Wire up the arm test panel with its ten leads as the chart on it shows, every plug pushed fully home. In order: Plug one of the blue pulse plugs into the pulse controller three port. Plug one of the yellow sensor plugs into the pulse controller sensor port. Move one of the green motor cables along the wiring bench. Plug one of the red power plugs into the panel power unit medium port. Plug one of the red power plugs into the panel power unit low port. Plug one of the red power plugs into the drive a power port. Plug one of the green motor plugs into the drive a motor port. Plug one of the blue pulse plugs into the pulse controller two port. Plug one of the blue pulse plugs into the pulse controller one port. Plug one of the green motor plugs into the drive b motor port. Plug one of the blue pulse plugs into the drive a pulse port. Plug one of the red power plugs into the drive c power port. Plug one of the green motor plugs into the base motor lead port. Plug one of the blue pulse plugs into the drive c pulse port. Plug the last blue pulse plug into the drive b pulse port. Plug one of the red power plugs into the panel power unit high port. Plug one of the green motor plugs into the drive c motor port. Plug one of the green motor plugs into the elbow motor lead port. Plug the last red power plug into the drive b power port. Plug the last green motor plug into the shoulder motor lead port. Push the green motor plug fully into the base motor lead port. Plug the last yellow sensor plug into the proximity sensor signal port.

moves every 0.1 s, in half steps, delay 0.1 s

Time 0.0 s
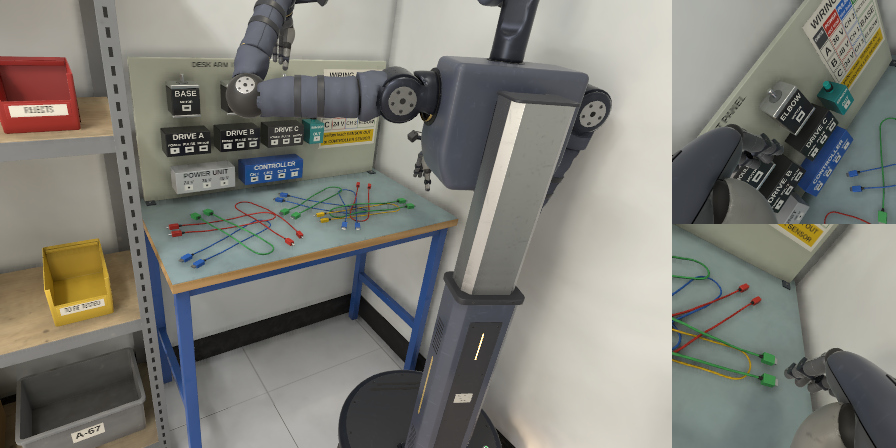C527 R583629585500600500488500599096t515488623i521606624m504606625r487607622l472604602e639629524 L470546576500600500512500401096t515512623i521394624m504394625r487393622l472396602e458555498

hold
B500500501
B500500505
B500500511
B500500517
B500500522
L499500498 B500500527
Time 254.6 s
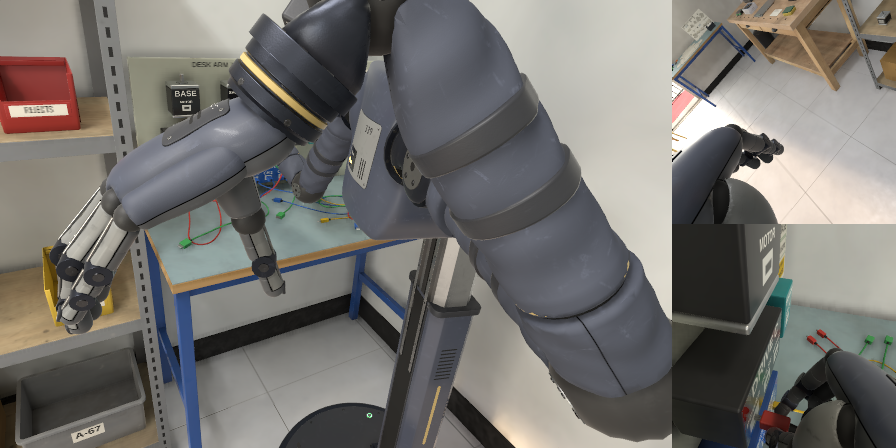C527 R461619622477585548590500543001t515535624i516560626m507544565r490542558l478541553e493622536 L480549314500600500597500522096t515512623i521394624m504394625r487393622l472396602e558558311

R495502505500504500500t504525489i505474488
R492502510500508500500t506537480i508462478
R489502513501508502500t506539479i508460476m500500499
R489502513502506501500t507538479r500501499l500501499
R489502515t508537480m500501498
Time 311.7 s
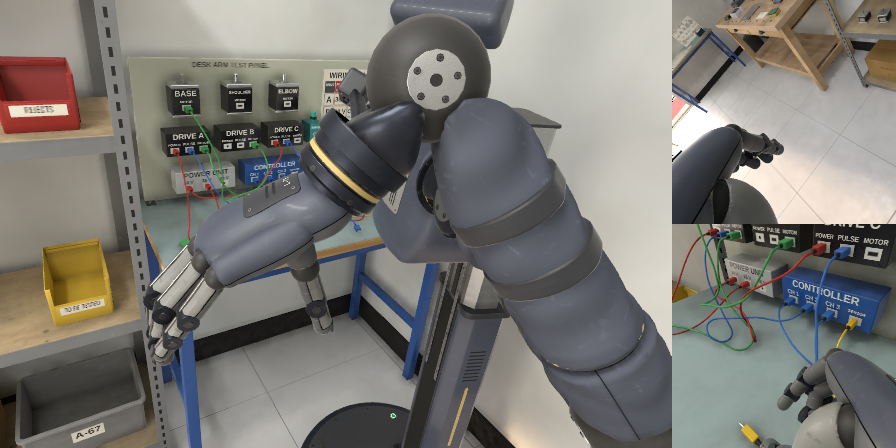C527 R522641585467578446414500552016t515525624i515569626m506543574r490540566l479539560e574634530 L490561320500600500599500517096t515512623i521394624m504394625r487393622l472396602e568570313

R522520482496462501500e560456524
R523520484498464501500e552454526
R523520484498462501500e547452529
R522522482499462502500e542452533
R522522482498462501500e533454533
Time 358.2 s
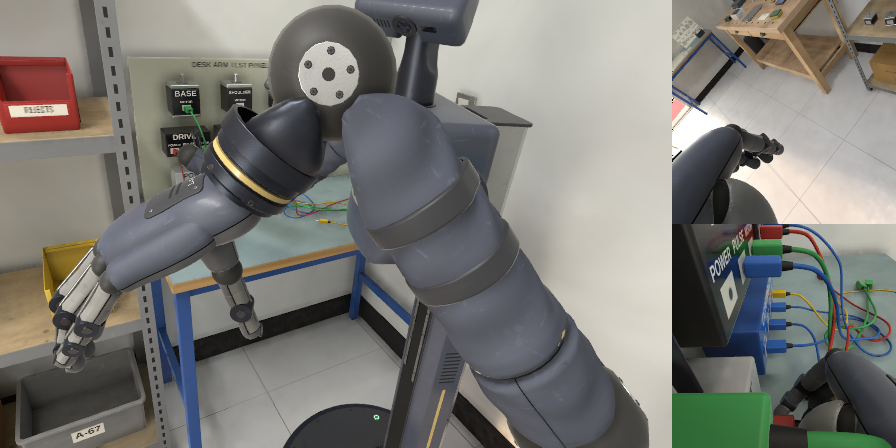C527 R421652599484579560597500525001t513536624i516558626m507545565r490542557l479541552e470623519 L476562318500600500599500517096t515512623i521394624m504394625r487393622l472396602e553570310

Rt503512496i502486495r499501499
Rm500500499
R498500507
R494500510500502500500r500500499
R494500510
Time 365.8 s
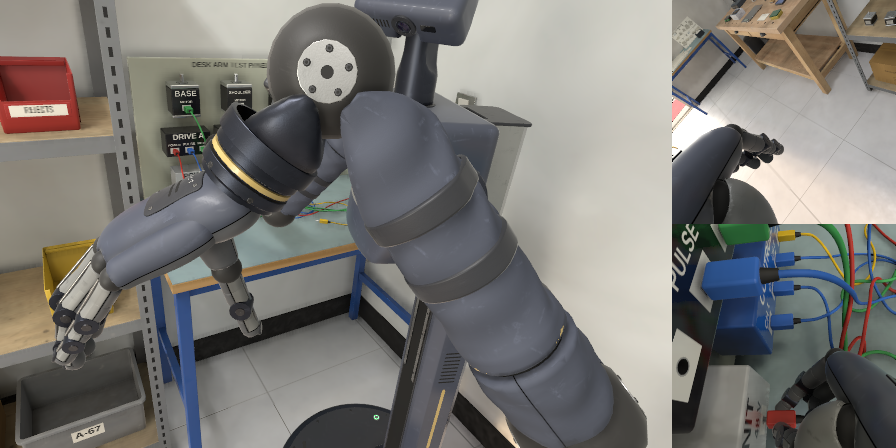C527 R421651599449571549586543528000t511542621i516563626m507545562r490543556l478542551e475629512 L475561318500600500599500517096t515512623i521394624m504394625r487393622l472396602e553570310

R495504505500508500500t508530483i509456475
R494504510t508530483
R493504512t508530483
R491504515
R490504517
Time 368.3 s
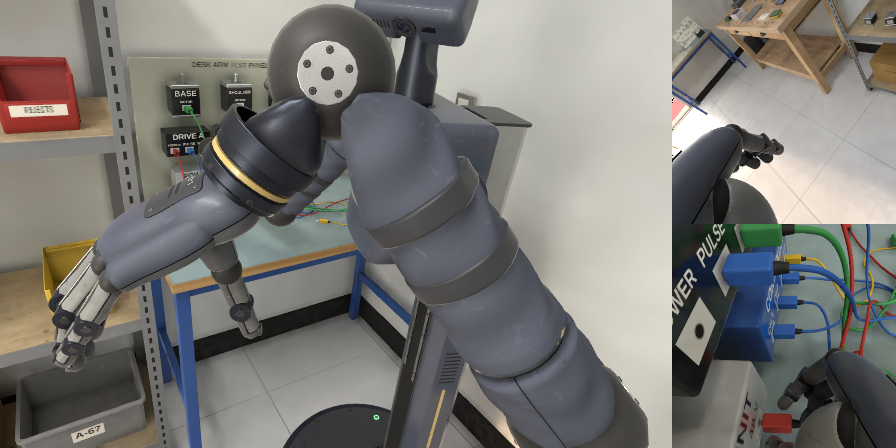C527 R422652599458576549589524538015t514527624i515569626m507545570r490540562l479540556e477630514 L475561318500600500599500517096t515512623i521394624m504394625r487393622l472396602e553570310

R504500501509482485500r500500502l500499503
R504500501506488490500r500501503
Rt501500500m500499501r500500502
Rm500499501r500500502
hold
R498500499t500503500i500494499m500499502
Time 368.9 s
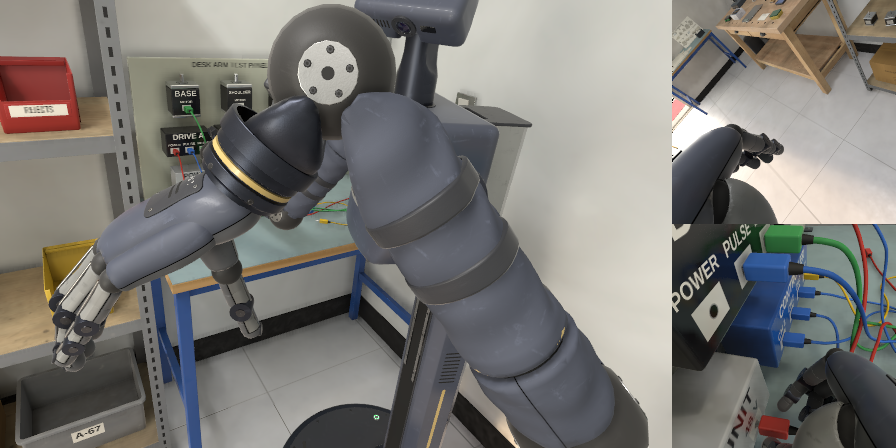C527 R423652599459577549587516547014t515526624i515568626m507544573r490540565l478539559e480632514 L475561318500600500599500517096t515512623i521394624m504394625r487393622l472396602e554570310

R497500497t500504500
R495500497i501494500
Rt500504500i501496500
Rt500503500i501496500
R500500500t500503500i500499500
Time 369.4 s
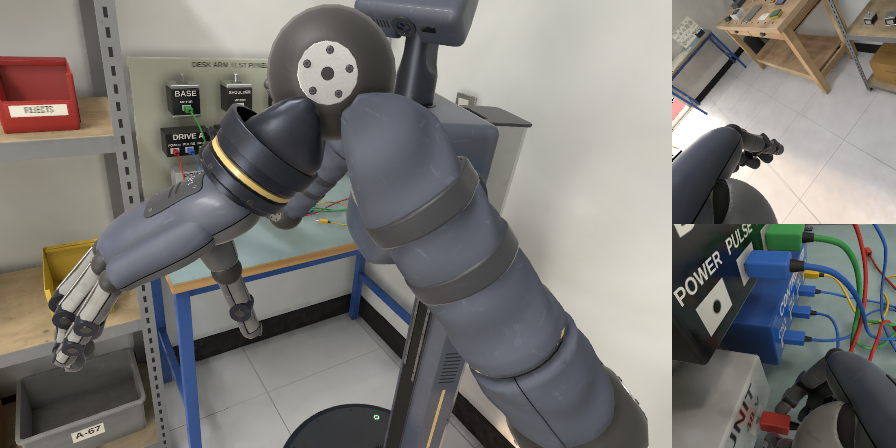C527 R422652599459577549587516547005t515532624i516561626m507543574r490540566l478539559e480632514 L475561318500600500599500517096t515512623i521394624m504394625r487393622l472396602e553570310

Rt500504500
hold
Rt500504500
Rt500506498i501491497
Rt502521491i504476490m500500497r500500498l501501498
Rt504534483i507464481r500500497
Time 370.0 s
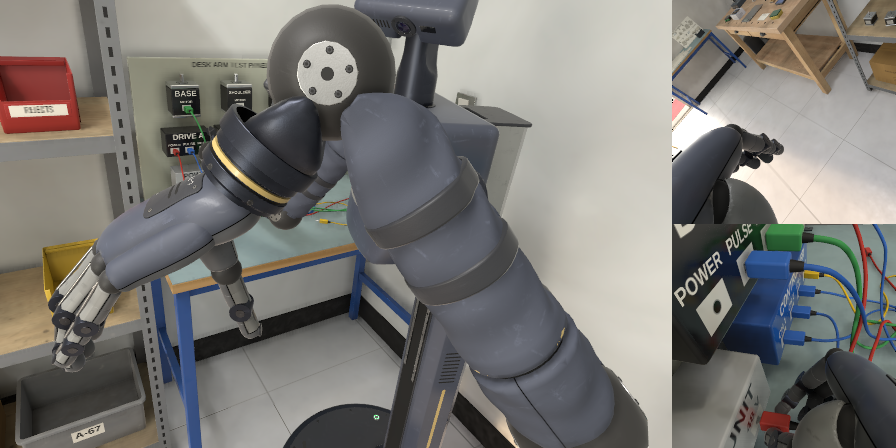C527 R422652599459577549587516547001t515535624i516560625m507543574r490540566l478539559e480632514 L475561318500600500599500517096t515512623i521394624m504394625r487393622l472396602e553570310

Rt505537480i508463478m500500497l501501497
Ri508463478m500500497r500500497
Rm500500497r500500497l500500498
R496500501500506500500m500500497l500500498
R492502502500514500500m500500497r500500497l500500498
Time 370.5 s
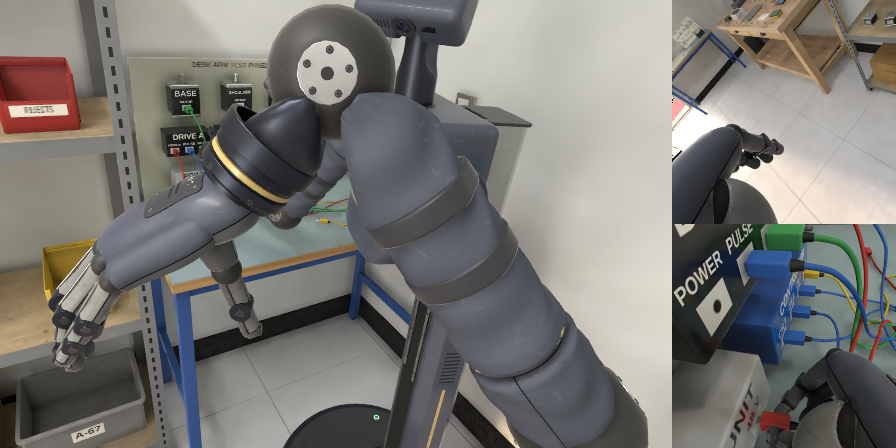C527 R422652599460577549587516547000t515537623i516559625m507544569r490540561l479540555e479631514 L475561318500600500599500517096t515512623i521394624m504394625r487393622l472396602e553570310

R491502504500518500500
R490502509500516500500m500500497r500501497l500501498
R490502511500510500500
R489502515m500500497l500501498
R488502516m500501498r499501498
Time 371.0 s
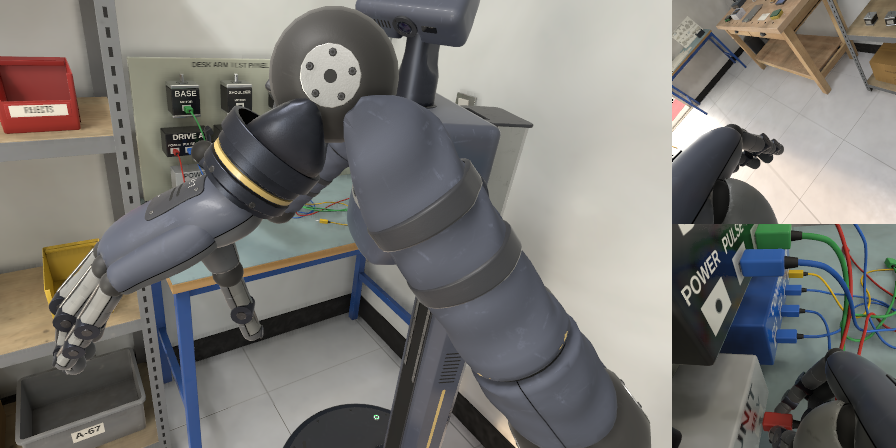C527 R421652599466578553592516536000t512538623i516560625m507544565r491541558l479541552e474628516 L476562317499600500599501517096t515512623i521394624m504394625r487393622l472396602e554570310

R488502516501500502500
R487502514501504502500
R487502514501508502500t510533482m500501499r500502499l500501499
R485502514500510500500
R485502514500512500500
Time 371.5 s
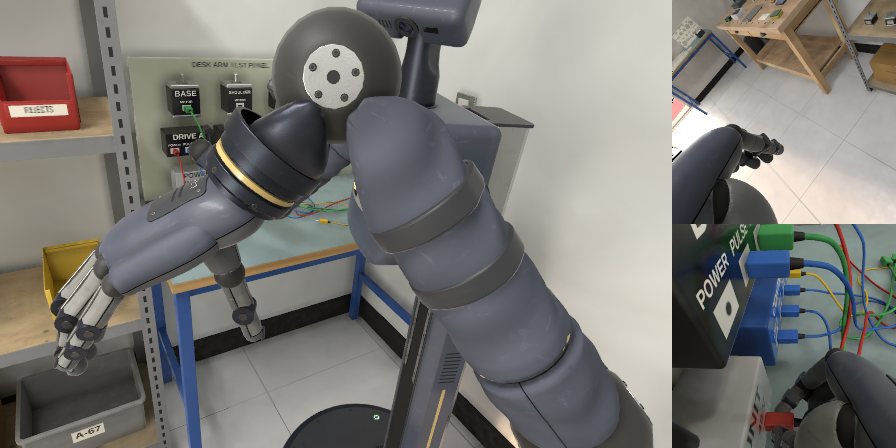C527 R420652600469578554594516531000t511539622i516560625m507545563r490543556l478542551e472625517 L476562317499600500599501517096t515512623i521394624m504394625r487393622l472396602e554570310

R487502514502510501500t508533482
hold
hold
hold
R497504503t508523489i506470486
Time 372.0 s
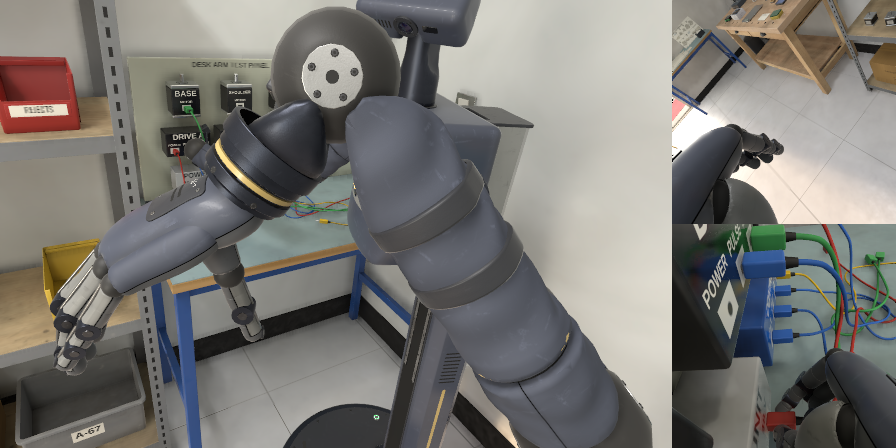C527 R420651600472578557595516525000t510540622i515561625m507545563r490543555l478542550e470624518 L476562317499600500599501517096t515512623i521394624m504394625r487393622l472396602e554570310

R501504496t502507498i501491498
R501504496t500499500i500501500
R501502496498498501500t499499500i500503500
R507494486498490501500t499498499i500503499
R518482473500480500500t500495500i500504500m500500501
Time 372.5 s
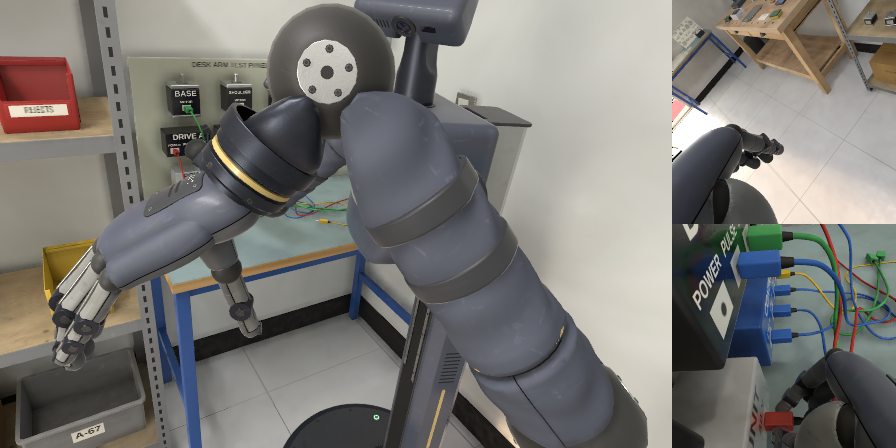C527 R420652599470577556595517527002t510538622i515564626m507545563r490543555l478542550e472626515 L475561318500600500599500517096t515512623i521394624m504394625r487393622l472396602e553570310

R531470459502472499500t502487501i500509499m500501503r500499502l500499501
R544464447500470500500t504488502i500509500m499499506r500498506l501498505
R560468435499480498500t504491502i500503500m499500506r500498504l501497505
R568476429501492498500t503495501m499500506r500498506l501498506
R576488428501504498500m500499505r500499505e564530450
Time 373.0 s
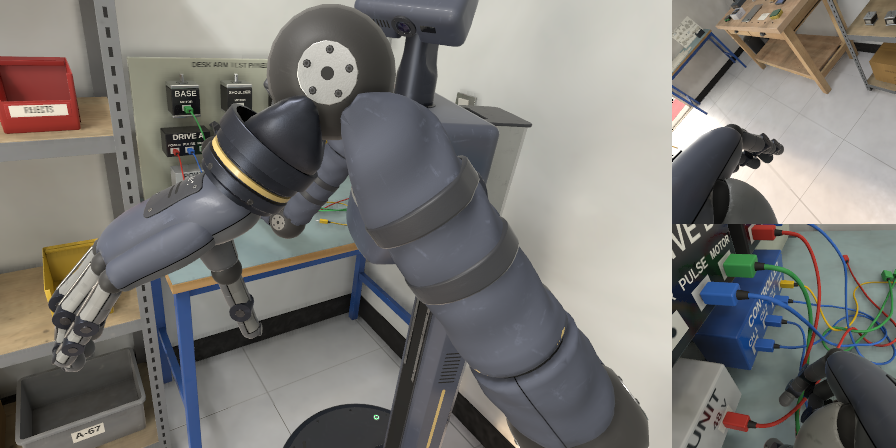C527 R431644585460578548587516547019t514525624i515573625m506545569r490541560l479539555e487637502 L476561318500600500599500517096t515512623i521394624m504394625r487393622l472396602e554570310

R581494431502512499500r500499505l500500503e576530476
R587498438502518499500m500499503r500500502e585530503
R590498448501522498500r500500501l500500502e582526520
R590492474501530496500r500500501e554516517
R588486506501536496500e515504496
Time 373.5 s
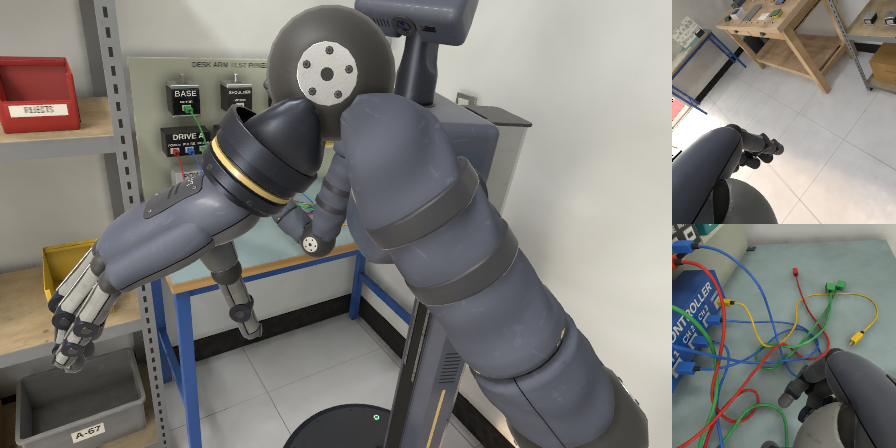C527 R454642569467577555592514535020t515523624i515572625m506544574r490540565l479539559e507644501 L476562318500600500599500517096t515512623i521394624m504394625r487393622l472396602e553570310

R580486531501538496500e489498490
R574488545503538495500e477496498
R571488550503540495500e469492506
R571486550503540495500e463490510
R570486548501538496500e452484504
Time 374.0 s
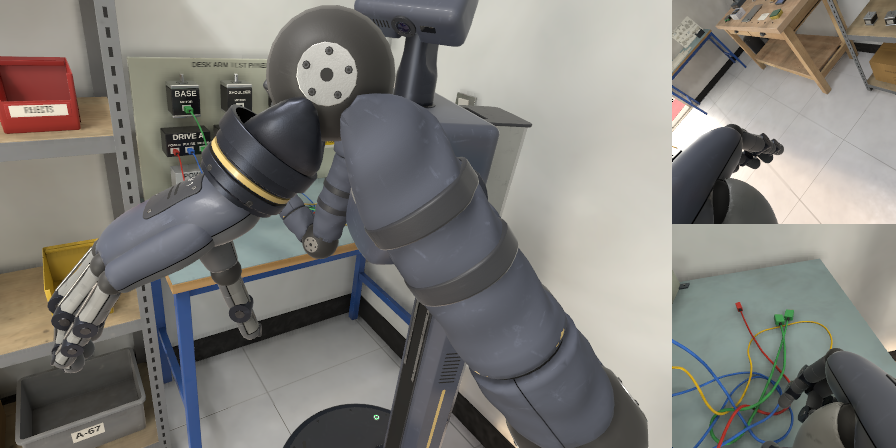C527 R476638579490577563599511502020t515523624i515572625m506544574r490540566l479539560e501643500 L475561318500600500599500517096t515512623i521394624m504394625r487393622l472396602e553570310

R570484548501538496500e438478500
R569484544503538495500e429472504
R569484542502538493500e424466511
R572486545500538494500e424460526
R573488549501538496500e424454542
